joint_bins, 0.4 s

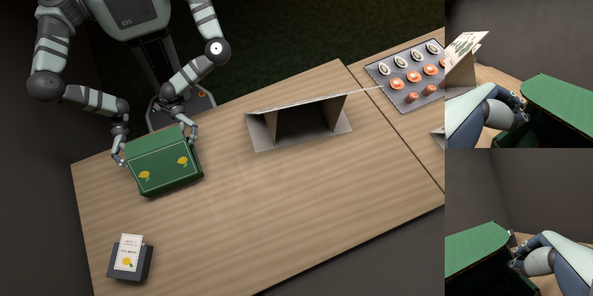R joints 91 22 36 107 66 92 99, 549 -211 894, 84 41 -35, 49 -86 15, 0, tips 13 34 105, 18 48 107, 4 45 104, -10 46 102. L joints 67 8 77 89 60 103 59, 553 9 896, 85 -39 -34, -46 -87 -15, 0, tips 12 -33 104, 18 -47 105, 4 -43 104, -11 -40 102. Torso joints 760. Base. Camera 942 61 1732, -36 7 -93, 35 93 -6

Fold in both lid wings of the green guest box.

139 161 138 161 137 126 94 11 128 125 128 128 132 128 128 130 128 128 131 128 128 129 129 129 128 128 127 0 129 129 129 128 128 128 128 128 128 128 128 128 126 128 128 128
